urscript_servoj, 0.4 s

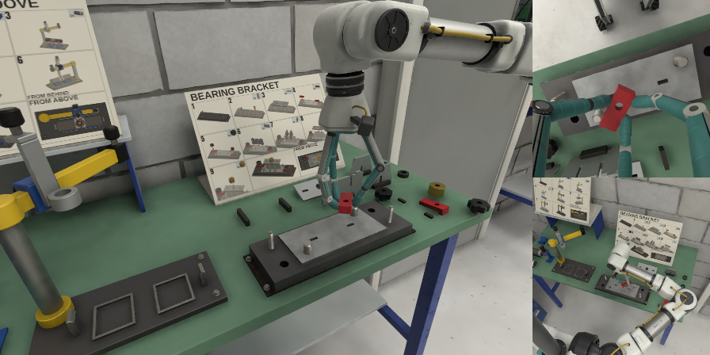R joints 93 39 -80 121 94 -101 41, 510 -99 919, -3 -4 -100, 76 65 -5, 24, tips 0 -20 200, 15 11 200, -11 13 202. Torso joints 281. Base. Camera 142 244 1225, 80 -39 -46, -47 -88 -6
servoj([1.6183, 0.6733, -1.3900, 2.1039, 1.6374, -1.7679, 0.7228])
rq_move(220)
set_thumb([0.000, -0.020, 0.200])
set_index([0.015, 0.011, 0.200])
set_middle([-0.011, 0.013, 0.202])
set_torso([0.281])
set_base([0.000, 0.000, 0.0000])

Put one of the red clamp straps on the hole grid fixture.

servoj([1.6556, 0.3706, -1.4378, 1.8958, 1.6061, -1.7494, 1.3976])
rq_move(241)
set_thumb([0.000, -0.006, 0.196])
set_index([0.009, -0.001, 0.196])
set_middle([-0.008, 0.007, 0.201])
